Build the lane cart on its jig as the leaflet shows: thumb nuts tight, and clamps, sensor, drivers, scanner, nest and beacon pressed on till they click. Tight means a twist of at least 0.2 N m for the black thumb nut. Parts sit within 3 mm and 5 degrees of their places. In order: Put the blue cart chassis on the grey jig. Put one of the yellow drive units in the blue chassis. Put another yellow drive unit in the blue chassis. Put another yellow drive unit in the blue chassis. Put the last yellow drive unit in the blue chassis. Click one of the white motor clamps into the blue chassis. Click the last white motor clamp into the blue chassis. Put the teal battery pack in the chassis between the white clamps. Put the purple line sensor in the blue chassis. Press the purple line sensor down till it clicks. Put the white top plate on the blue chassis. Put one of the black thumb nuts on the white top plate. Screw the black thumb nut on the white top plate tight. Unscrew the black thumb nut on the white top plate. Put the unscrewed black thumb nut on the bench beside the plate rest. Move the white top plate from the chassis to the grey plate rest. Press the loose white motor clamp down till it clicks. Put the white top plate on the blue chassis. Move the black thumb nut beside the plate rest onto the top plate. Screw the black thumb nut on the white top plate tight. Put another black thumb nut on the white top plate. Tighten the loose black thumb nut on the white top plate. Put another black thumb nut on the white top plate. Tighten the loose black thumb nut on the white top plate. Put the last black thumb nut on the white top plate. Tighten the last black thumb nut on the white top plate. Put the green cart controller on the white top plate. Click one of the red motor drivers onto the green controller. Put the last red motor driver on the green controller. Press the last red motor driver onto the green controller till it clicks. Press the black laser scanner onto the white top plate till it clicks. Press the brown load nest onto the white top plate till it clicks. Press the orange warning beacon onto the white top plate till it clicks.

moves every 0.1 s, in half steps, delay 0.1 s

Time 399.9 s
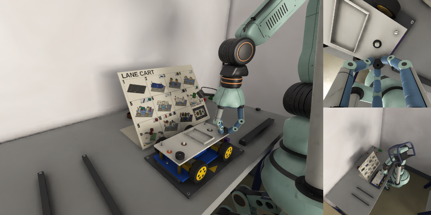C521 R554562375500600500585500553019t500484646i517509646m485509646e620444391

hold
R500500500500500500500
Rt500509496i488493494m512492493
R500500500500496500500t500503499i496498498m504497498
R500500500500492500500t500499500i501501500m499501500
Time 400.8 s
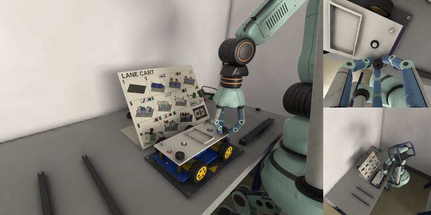C521 R554562375500600500585500553026t500481646i519511646m482510647e620444391

R502500498500384500500m499501500
R502500500498384500500t500498500
R502500500498384500500
R502500500500382500500
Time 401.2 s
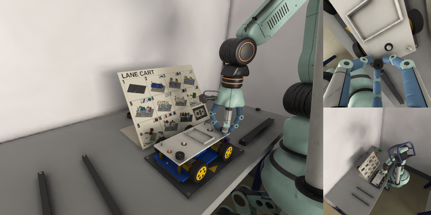C521 R554562375500600500522500598031t500477646i521512646m480512647e620444391

R502500500500380500500
R502500502500382500500
R502500502500382500500
R500500502500384500500
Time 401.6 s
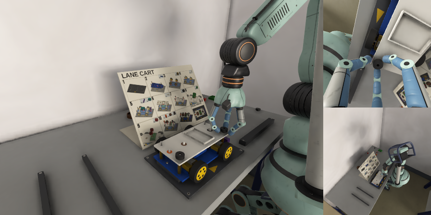C521 R555562375500600500437500578031t500476646i520512646m480512647e621444391

R500500502500380500500
R500500502500380500500
R500500500500382500500
R500500500500382498500
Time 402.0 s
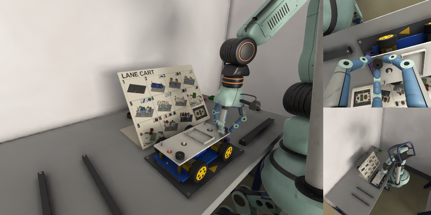C521 R555562376499600500400499500031t500476646i520512646m480512647e621444391

R500500502500382498500
R498500502500384500500
R498500502500380500500
R498500500500384500500
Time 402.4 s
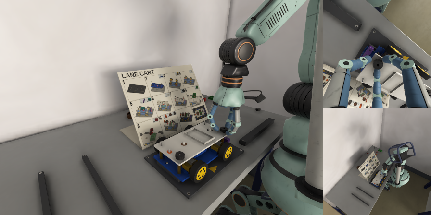C521 R555561376500600500447500415031t500476646i520512646m480512647e620444391

R498500500500384500500
R498500500500380500500
R498500500500384500500
R498500500500384500500
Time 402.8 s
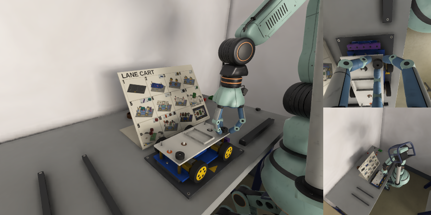C521 R554562376500600500522500402031t500476646i520512646m480512647e620444391

R498500498500382500500
R500500498500380500500
R500500498500380500500
R500500498500390500500
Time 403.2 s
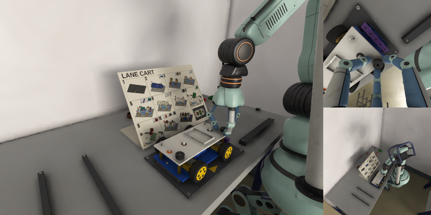C521 R554562376500600500590500456031t500476646i520512646m480512647e620444391

R500500500498430500500
hold
R500500500500498502500
hold
